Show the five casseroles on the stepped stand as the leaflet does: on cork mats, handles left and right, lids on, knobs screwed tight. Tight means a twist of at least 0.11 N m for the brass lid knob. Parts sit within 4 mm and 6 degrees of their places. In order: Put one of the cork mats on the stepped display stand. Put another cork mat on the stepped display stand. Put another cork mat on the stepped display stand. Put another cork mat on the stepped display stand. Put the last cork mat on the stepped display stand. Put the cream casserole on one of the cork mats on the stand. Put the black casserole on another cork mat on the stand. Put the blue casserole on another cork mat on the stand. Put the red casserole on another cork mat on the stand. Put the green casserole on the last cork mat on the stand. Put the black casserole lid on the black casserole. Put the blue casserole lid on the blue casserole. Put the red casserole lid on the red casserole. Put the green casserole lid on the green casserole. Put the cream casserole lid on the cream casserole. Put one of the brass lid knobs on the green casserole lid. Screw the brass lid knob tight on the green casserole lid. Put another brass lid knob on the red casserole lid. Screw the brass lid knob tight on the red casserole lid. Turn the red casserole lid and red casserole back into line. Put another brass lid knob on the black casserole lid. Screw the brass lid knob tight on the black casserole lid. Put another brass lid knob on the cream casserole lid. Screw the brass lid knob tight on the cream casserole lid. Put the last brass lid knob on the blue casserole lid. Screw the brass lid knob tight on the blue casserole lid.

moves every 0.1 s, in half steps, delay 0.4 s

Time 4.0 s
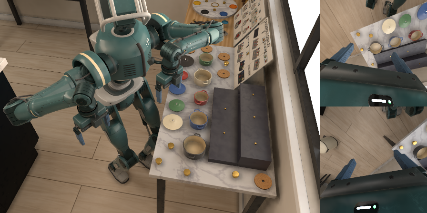C548 R441721406500600501567499574110e373699415 L512717455500600499567500575110e558677514

hold
hold
hold
hold
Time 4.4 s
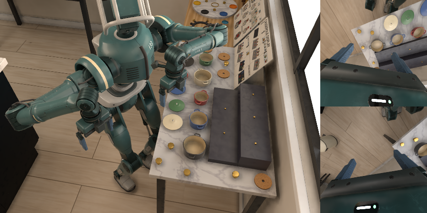C548 R443721403500600501567499574110e377699409 L514716451500600499567500575110e562677508

L511504508500498500490
L524510514500496500500
L537514522500494500500
L548516530500492500500
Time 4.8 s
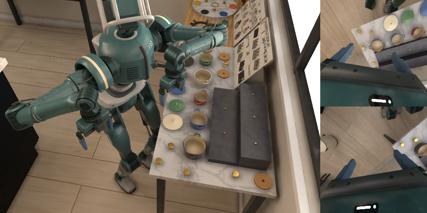C548 R444721403500600501567499574110e377699410 L514717451500600499567500575110e561677508

L563522537500490500500
L572526543500490500500
L578528544500488500500
L578530542500488500500
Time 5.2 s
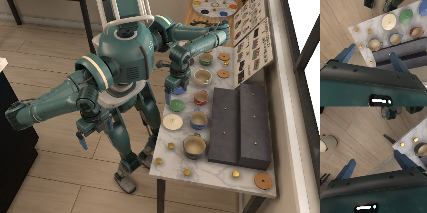C548 R444721402500600501567499574110e377699410 L520719455500600499564501577100e565679512

L577532546502488500500
L577532548502488498500e524520573
L577530546500488498500e518518574
Re502504498 L577528546500486500500e514522571
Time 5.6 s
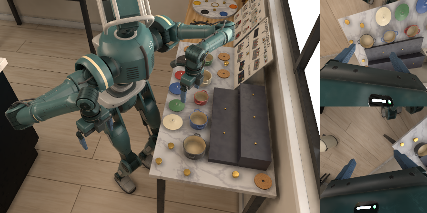C548 R444721402500600501567499574110e377699410 L536725464500600499557501582100e574684526

L577526548502486500500e510522571
L574526553500486500500
L563530559500486500500
L554530562500486498500
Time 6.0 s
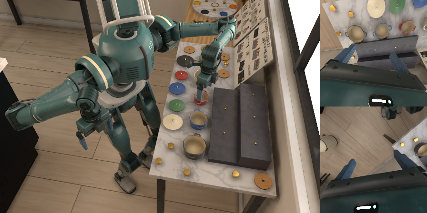C548 R444721403500600501567499574110e377699409 L553732474500600499549501587100e580690542

L547528567500486498500
L544528574500484500500
L540528584500484500500
L538528590502484500500
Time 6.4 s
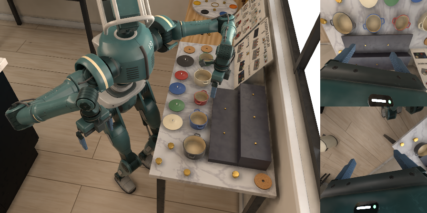C548 R444721402500600501567499574110e377699410 L568738487500600499539501592100e581695559

L531526591502484500500
L527524590500484500500
L526522588500484500500
L528522588502484500500
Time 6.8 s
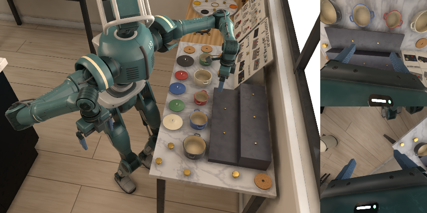C548 R444721402500600501567499574110e377699410 L578744504500600499528501596100e578700577

L528522586502484498500
L526524586500484498500
L528526586500484500500
L530528584500484500500
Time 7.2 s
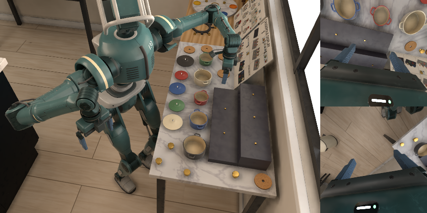C548 R444721402500600501567499574110e377699410 L584749524500600499516501599100e569703596

L529532582500486500500
L524532583502486500500e455506537
Re500498500 L520532587502486500500e454508535
L518530584500486500500e452504532
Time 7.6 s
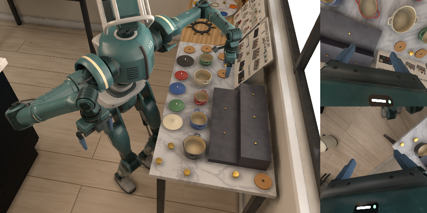C548 R444721402500600501567499574110e377699410 L591755543501600499504501600100e558704609

L518532586500488500500e455500527
L518536586500488498500
L515534578500488498500
L513528567500490500500
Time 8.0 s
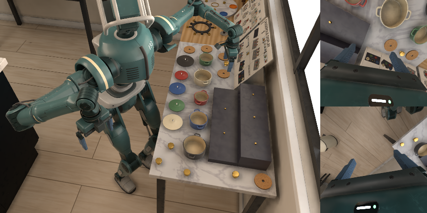C548 R444721402500600501567499574110e377700409 L596762561500600499493501600100e547705618

L509522554502492500500
L507518540502494500500
L504512525
L502506513
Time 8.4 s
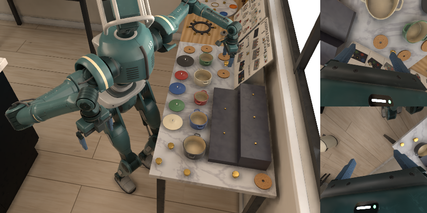C548 R444721402500600501567499574110e377699410 L599769579501600499484501599100e538705623

L501502506
hold
hold
hold
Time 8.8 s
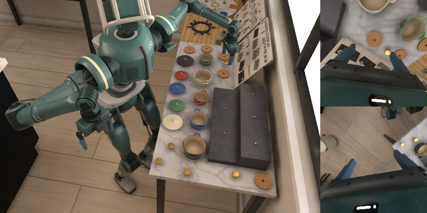C548 R444721402500600501567499574110e377699410 L601773587500600500481500598100e536704624

L500508500
L500520502
L502534502
L503544505e509506495
Re500500500 L507554505e513508494
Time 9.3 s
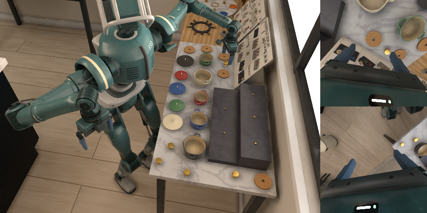C548 R444721402500600501567499574110e377699410 L601773587501600500481500598100e536704624

L507562505
L507560505
L507552505
L506542503
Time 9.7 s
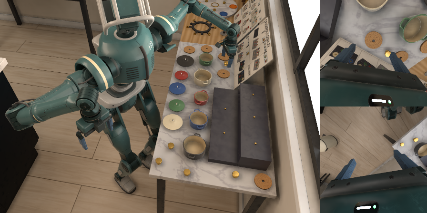C548 R444721402500600501567499574110e377700409 L601780588500600500481500598100e537705623

L504532503
L502518502
L500510500
hold
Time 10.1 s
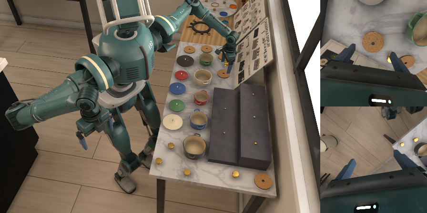C548 R444721402500600501567499574110e377699410 L603793589500600500481500598100e542705621

hold
hold
hold
L498510498
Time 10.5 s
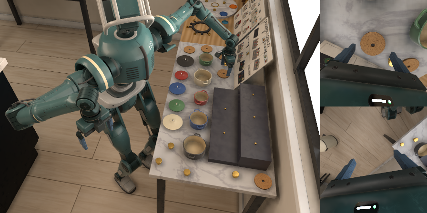C548 R444721402500600501567499574110e377699410 L603798589500600500481500598100e544706620

L496522497
L494532497
L497534495
L497524495
L498512500
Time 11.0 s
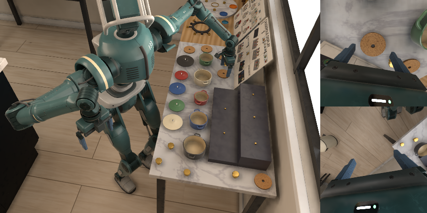C548 R444721402500600501567499574110e377699410 L603799589501600500481500598100e545706619

L498504500
hold
L500500500
hold
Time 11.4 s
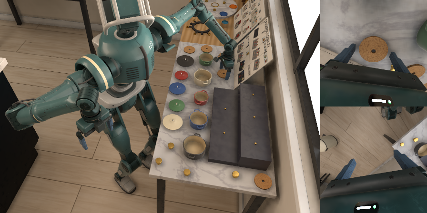C548 R444721402500600501567499574110e377699410 L602805589500600500481500598100e548706617

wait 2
L500500500500500500497
L500500500500500500497
L500500500500500500497
L500500500500500500497
L500500500500500500497
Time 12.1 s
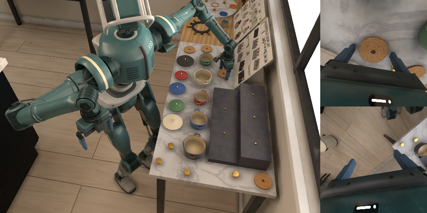C548 R444721402500600501567499574110e377699410 L602805589501600500481500598100e548706617

L500500500500500500497
L500500500500500500497
L500500500500500500497
L500500500500500500497
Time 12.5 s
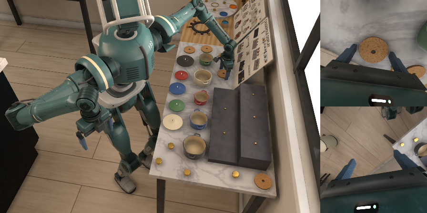C548 R444721402500600501567499574110e377699410 L602805589501600500481500598092e548706617

L500500500500500500497
L500500500500500500497
L500500500500500500497
L500500500500500500497
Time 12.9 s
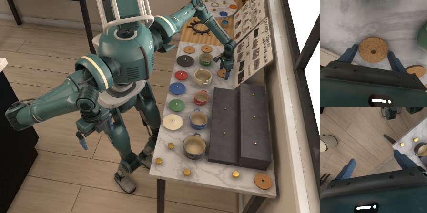C548 R444721402500600501567499574110e377699410 L602805589501600500481500598086e548706617

L500500500500500500497
L500500500500500500497
L500500500500500500497
L500500500500500500497
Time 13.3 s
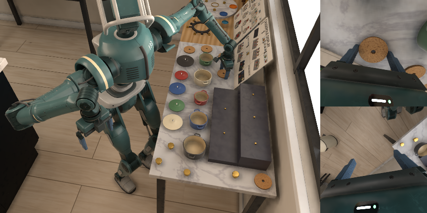C548 R444721402500600501567499574110e377699410 L602805589501600500481500598080e548706617

L500500500500500500497
L500500500500500500497
hold
L500500500500500500497
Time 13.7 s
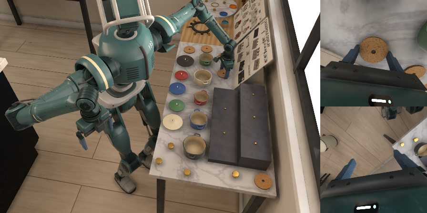C548 R444721402500600501567499574110e377699410 L602805588501600500481500598075e548706617

L500500500500500500497
L500500500500500500497
L500500500500500500497
L500500500500500500497
L500492500500500500497
L498480500500500500497
L498464500500500500497
L501448496500500500497e473502518
Re500500500 L499434494500500500497
L497422493500500500497
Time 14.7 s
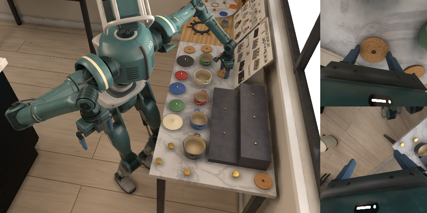C548 R444721402500600501567499574110e377699410 L602805589500600500481500598074e548706617

L495422479500502500497
L494432454500506500497
L491444432500508500500
L487460419500508502500
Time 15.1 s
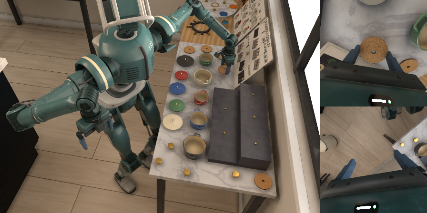C548 R444721402500600501567499574110e377700409 L602794588501600500481500598074e542706621

L488472415500508502500
L488476413500510500500
L488478413500510500500
L489478409500508500500
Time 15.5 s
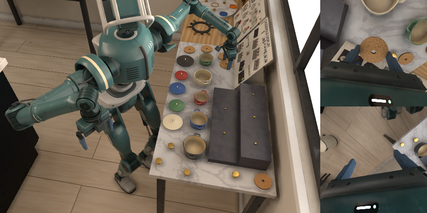C548 R444721402500600501567499574110e377699410 L600779579501600500485500599074e540705622

L489478407498508502500
L491482407498510502500
L497488408500510500500
L504494407500510500500
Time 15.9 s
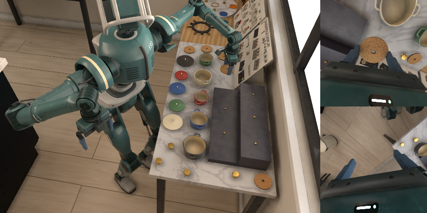C548 R444721402500600501567499574110e377699410 L598773560501600500491500600074e549705617

L511500409500508500500e556496430
Re500500500 L516508407498508500500e554494424
L517514410498510498500e548496421
L517514412500510498500
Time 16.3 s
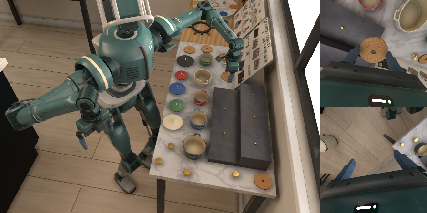C548 R444721402500600501567499574110e377699410 L596769539500600500498500600074e561705606

L515512411500508500500
L515512413498508500500
L514508417498508500500
L513506423500508500497
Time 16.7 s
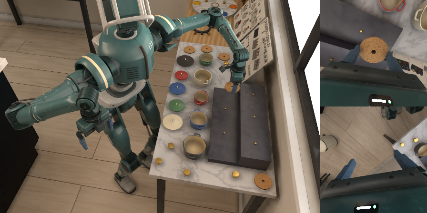C548 R444721402500600501567499574110e377699410 L599770519500600500505500600074e573705590

L513506437500506500497
L512506451498504498497
L510504465498504498497
L505502481500502500497
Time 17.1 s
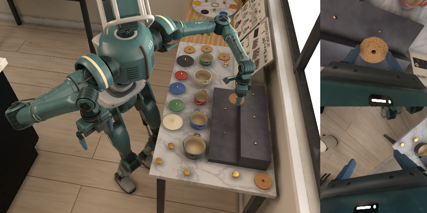C548 R444721402500600501567499574110e377699410 L602773500500600500511500599074e580706572

L501500492500500500497
hold
hold
L500500500500500500497
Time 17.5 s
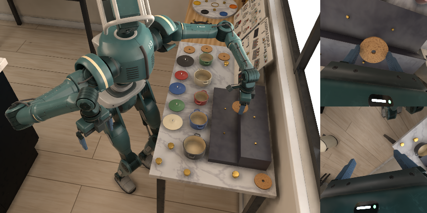C548 R444721402500600501567499574110e377699410 L605774489501600500515500599074e581708560

L500500498500500500497
L505500497500500500497
L513502494500500500497e502494490
Re500502500 L524504490500500500497
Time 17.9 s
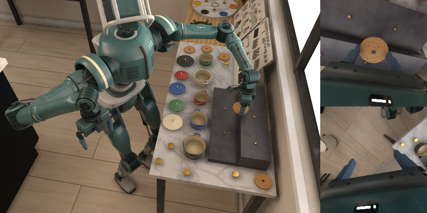C548 R444721402500600501567499574110e377699410 L605774488501600500515500599074e581708559

L537504486500500500497
L545504483500500500497
L556504481500500500497
L557508477500500500497
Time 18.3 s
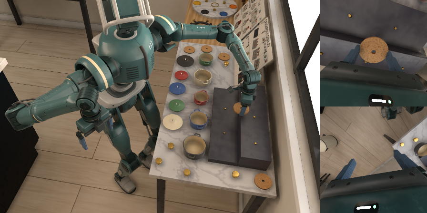C548 R444721403500600501567499574110e377700409 L606774487501600500515500599074e582707558

L548516480500500500497
L533524485
L516526491
L505522497498500498497
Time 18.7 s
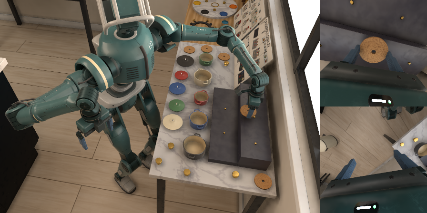C548 R444721402500600501567499574110e377699410 L616775484500600500515500599074e582708550

L502514500
L502506500500500500497
L500502498500500500497
L500502498500500500497
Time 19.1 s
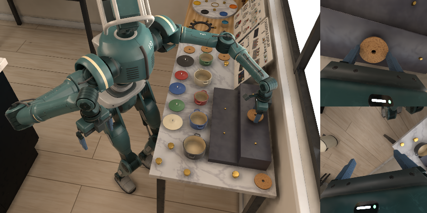C548 R444721402500600501567499574110e377699410 L623780480500600500515500599074e581711541

L500500498500502500497
L500500500500502500497
L500500500500500500497
L498502500500498500497
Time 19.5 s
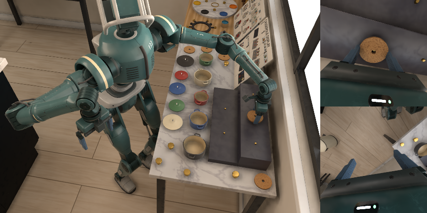C548 R444721402500600501567499574110e377699410 L624781480500600499515501599074e580712541

L498502502500500500497
L498504502
L498506502500500500497
L500508502500500500497
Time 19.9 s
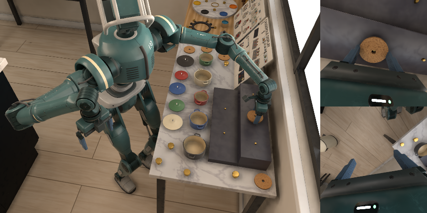C548 R444721402500600501567499574110e377699410 L624781480500600500516500599074e580712541

L500508502
L500506502500500500497
L500506500500500500497
L500506500500500500497
